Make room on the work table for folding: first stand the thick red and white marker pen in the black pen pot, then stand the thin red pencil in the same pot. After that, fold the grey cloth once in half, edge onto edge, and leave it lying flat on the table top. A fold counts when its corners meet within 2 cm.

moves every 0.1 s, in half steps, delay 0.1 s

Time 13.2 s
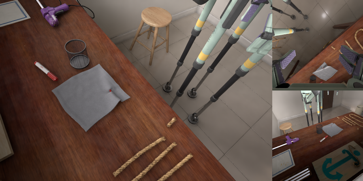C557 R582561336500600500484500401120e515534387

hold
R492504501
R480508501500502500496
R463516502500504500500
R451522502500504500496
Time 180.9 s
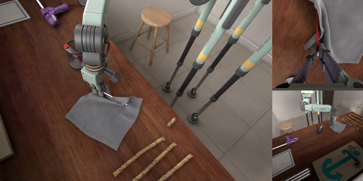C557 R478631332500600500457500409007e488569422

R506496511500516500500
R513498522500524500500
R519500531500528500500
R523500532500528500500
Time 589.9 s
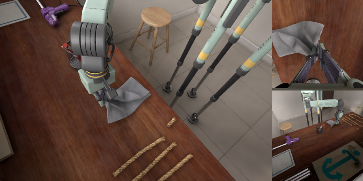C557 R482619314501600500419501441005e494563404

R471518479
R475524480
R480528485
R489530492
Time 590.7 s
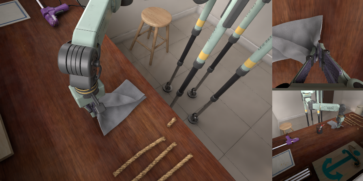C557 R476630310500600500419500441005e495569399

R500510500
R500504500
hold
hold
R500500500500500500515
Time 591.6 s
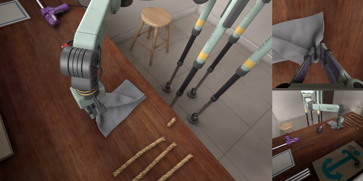C557 R476632310500600500419500441020e495569399

hold
R500498500500500500515
hold
R500494500500500500519
R500490500
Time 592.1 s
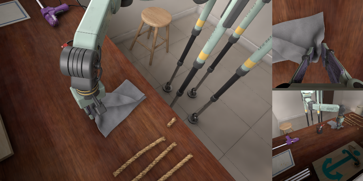C557 R476631310500600500419500441029e495569399

R500484500500500500509
R500478500
R500472500500500500505
R502462498
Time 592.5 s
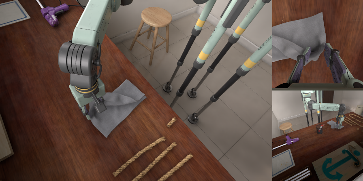C557 R476627310500600500419500441043e495567399

R506450499502500500509
R512444500
R518442501500500500511
R526444500
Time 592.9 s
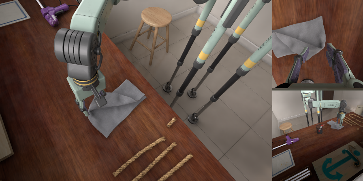C557 R478616310500600500419500441055e496561399

R532446503500500500512
R542450504
R549450508500500498512
R558456507
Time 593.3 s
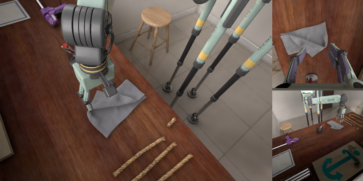C557 R486605311500600500419500441070e497555400

R564458508500500500510
R566466508
R559474509502500498506
R548482505
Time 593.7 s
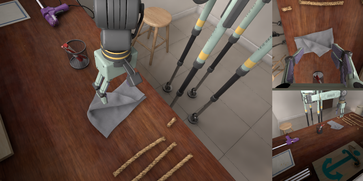C557 R500596312499600500419499441083e498550402

R534490503
R520496503
hold
hold
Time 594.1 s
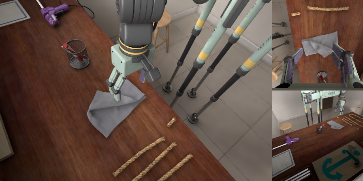C557 R506594313500600500419500441085e498548402

hold
R496500501500496500503
R493500503500490500495
R489500506500484500500
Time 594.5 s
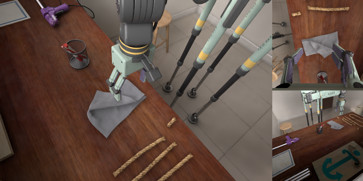C557 R505594314500600501420501440087e498549402

R484502510500478500491
R480504511500472500500
R478506513500468500496
R478508513500468500500
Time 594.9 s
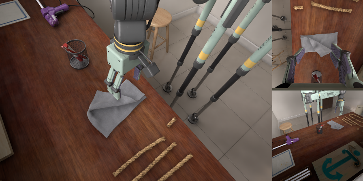C557 R502595316500600500433501426076e496550405

R478510513500468500496
R478510513500468500500
R480512513500468500496
R479514515500468500500
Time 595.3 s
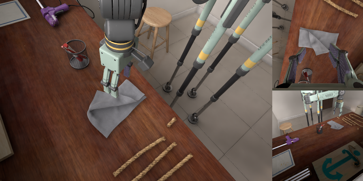C557 R497597318500600500453501412069e495553408

R477514515500468500496
R478514513500468500500
R480516513500468500495
R479518515500468500500
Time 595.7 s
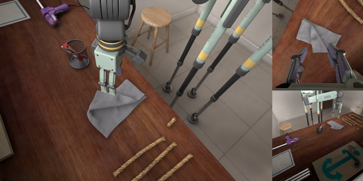C557 R492600322500600500476501403062e493555411

R477520515500468500495
R477522515500468500500
R477522515500468500496
R477524515500468500500
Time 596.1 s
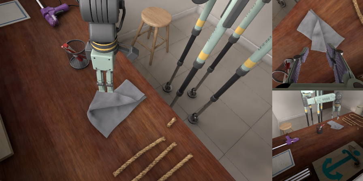C557 R487605325500600500501500400054e491559414

R479526515500468502496
R479526515500468502500
R477528515500468500496
R477530515500468500500
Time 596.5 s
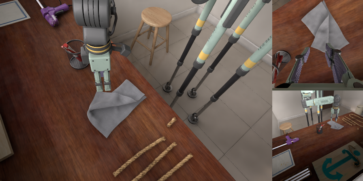C557 R483610328500600500525500403047e490562418

R477532517500468500497
R481536515500472500500
R484542512500476500500
R487538508500482500500
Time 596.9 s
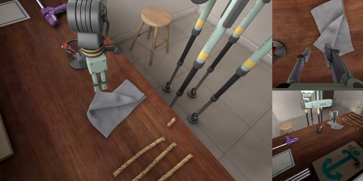C557 R478618331500600500546500411042e489567421

R491528507500488500500
R495514503500494500500
R500504500500498500503
R500500500500500500503
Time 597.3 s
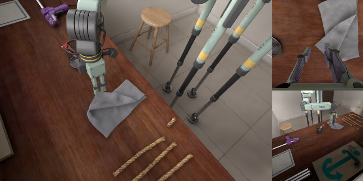C557 R477623332500600500553500415042e488569422

R500500500500500500503
R500500500500500500495
hold
hold
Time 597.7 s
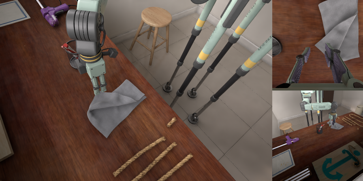C557 R477623332500600500553500415044e488569422

hold
hold
R500502500
R500508500
R500516500
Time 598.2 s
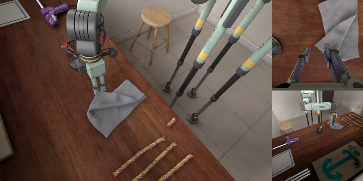C557 R477623332500600500553500415040e488569422

R500520500
R500524500500500502500
R502526500
R502524500
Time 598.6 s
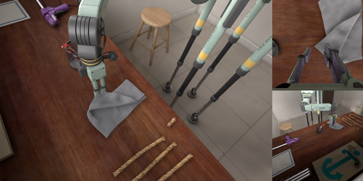C557 R477628332499600500553501415040e488571422

R500522502
R498516502
R500512500
R500506500
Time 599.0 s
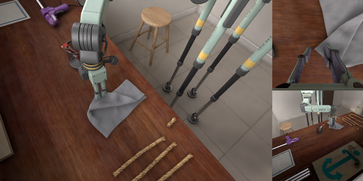C557 R477632333499600500553501415040e488573422

hold
hold
hold
R500502500
R500504500
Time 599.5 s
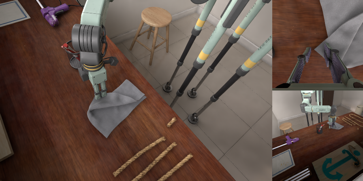C557 R477633333499600500553501415040e488573422

R500506500
hold
R500506500
hold
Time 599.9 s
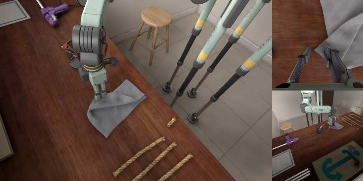C557 R477634333499600500553500415040e488574422

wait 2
R500506500
hold
R500504500500500500496
R502506498
R503506496500500500493
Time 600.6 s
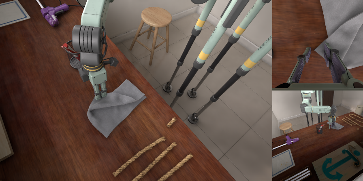C557 R477634332500600499553500415037e488574423

hold
R500504498502500500495
R500506498
R500506498502500500493
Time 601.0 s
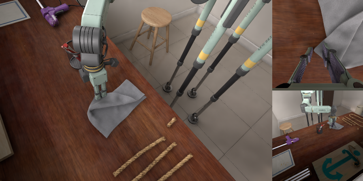C557 R477634332500600500553500415028e488574422

R502506498
R502506498500500500495
R502504498
R500506498502500500497
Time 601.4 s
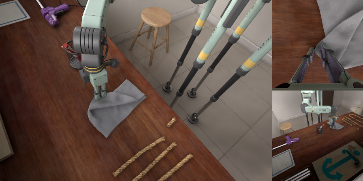C557 R478634331500600499553499415020e488574421

R502506498
R502504498502500502495
hold
R500506498500500500500
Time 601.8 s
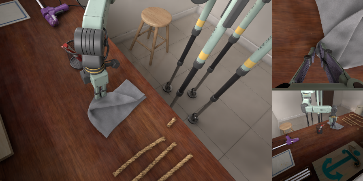C557 R478634330499600500553500415013e488574421

hold
hold
R500504500500500500494
R500504500500500500494
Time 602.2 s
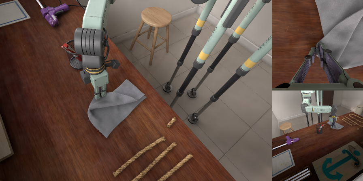C557 R478634330500600499553500415009e488574421

R500504502502500500495
hold
hold
R498504500
R498504500500500500490
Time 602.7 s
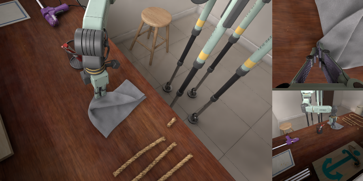C557 R478634330500600500553500415004e488574420

hold
hold
R500498500
R500494498500502500500
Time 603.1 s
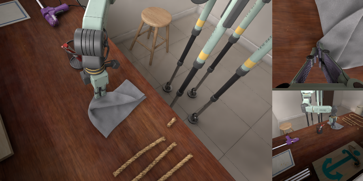C557 R478634330500600500554500416004e488574420

R501486496
R501480492500504500500
R504476490
R504476488502504500500
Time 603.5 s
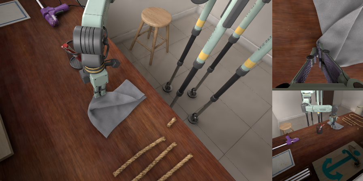C557 R479631329500600500551500414004e489572419

R502474484502506500500
R505476483500508500500
R507478481500508500500
R508478477500510500500
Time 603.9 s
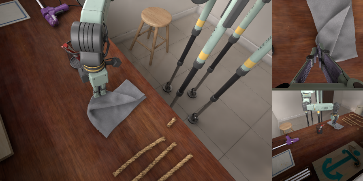C557 R480625326500600500547500412004e490569415

R506480477500510500500
R506484475500510500500
R508488473500510500500
R508490473500510502500
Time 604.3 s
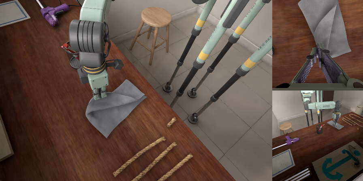C557 R481621320500600501541501409004e491567409

R508490473500512502500
R509492471498512500500
R509494471498512500500
R508496473500512500500
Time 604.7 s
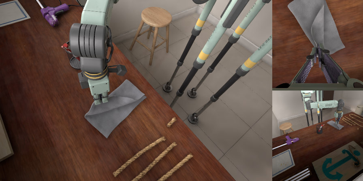C557 R483619314500600500533500406004e494566403

R509500471500512500500
R509504471500512502500
R509506471500512502500
R509506471500512500500
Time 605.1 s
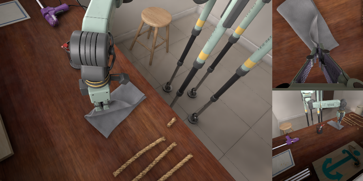C557 R485620308500600501524501403004e497566396

R509508471500512500500
R506510473498510500500
R506512477498510500500
R506516477500510500500
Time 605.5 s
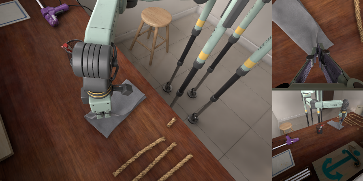C557 R486621302500600500517500401004e500567390

R505516479500508502500
R505516483500508502500
R504512488500506500500
R503510492500504500500
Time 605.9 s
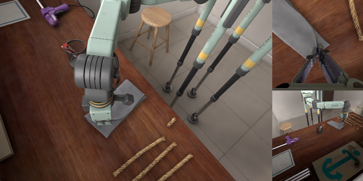C557 R488625298500600501511501401004e502569386

R501504496
hold
R500500500
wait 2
R502502498
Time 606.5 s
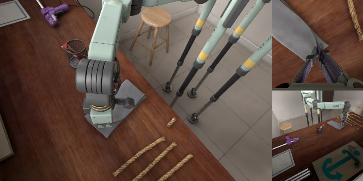C557 R488626297499600500510501400004e502569386

R503504496
R503506494
R503508492
R505510491
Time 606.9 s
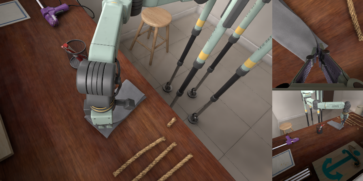C557 R488627296500600501509501400004e503570385

R505512493498500498500
R503514494
R501514494
R501514494
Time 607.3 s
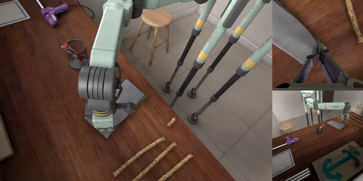C557 R489629294501600500510500400004e504571384

R503512496
R502508498
R500506498
hold
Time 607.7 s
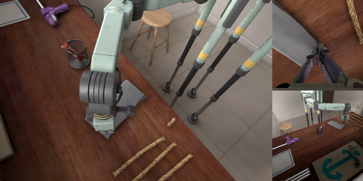C557 R490632294501600500510500400004e504572383

hold
hold
R500500500500500500514
R500500500500500500508
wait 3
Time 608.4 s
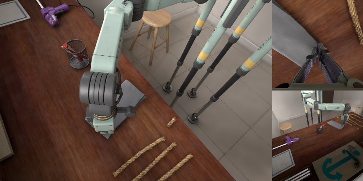C557 R490632294501600500510500400006e504573383

hold
hold
hold
R500498500500500500512
R500498498
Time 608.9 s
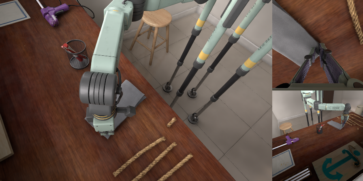C557 R490632294501600500510500400012e504572383

R501496496500500500523
R501496494
R499494496500500500520
R500490498
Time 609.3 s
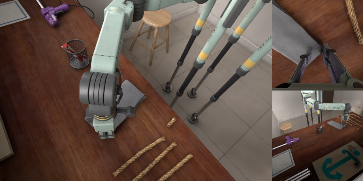C557 R490631293501600500510500400038e505572382

R500484498500500500508
R500476498
R500474500500500500503
R500474500
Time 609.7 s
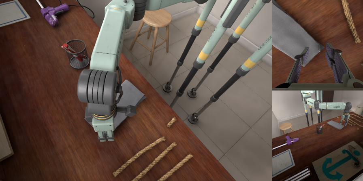C557 R490627292501600500510500400051e505570381

R500470502500500502506
R501458504502498502500
R503448507502504500508
R503446507500512500500
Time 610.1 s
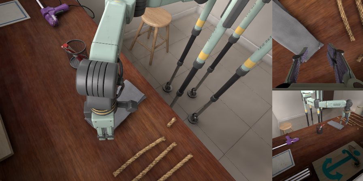C557 R490619293500600500510500401059e506565382

R506448511500520500506
R516448513500526500500
R524450514500526500505
R530452515500526500500
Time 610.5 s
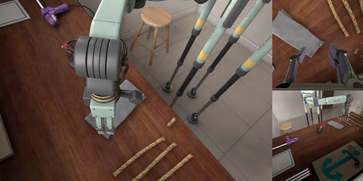C557 R492607295499600500494500400068e505559385

R538452518502528500505
R544454519502528498500
R550458520500526498506
R555462523500528500500
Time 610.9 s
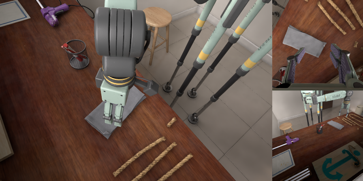C557 R501597299500600500473500404077e504553388

R557468525500526500505
R557474523500522498500
R546482519500518498500
R534488513502514498500
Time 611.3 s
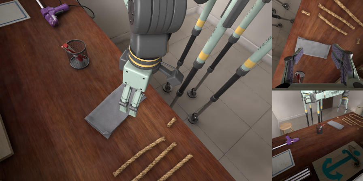C557 R513591304499600500456500410084e503549392

R523492508502508498500
hold
R502500500500500500504
hold
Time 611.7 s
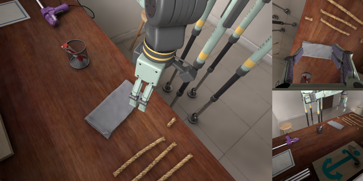C557 R517589306500600501452500413084e503548393

hold
R500500500500500500497
hold
hold
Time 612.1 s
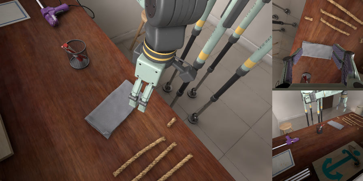C557 R517589306499600501452500413087e503548393

R490504496500496500497
R479508491500492500490
R470516483500488500500
R463522478500484500488
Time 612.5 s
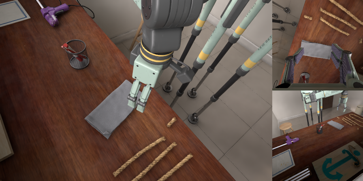C557 R514590304499600501455500411075e503550391

R455528475500482500500
R453534475498480500485
R455538475498476500500
R457540477500476500486
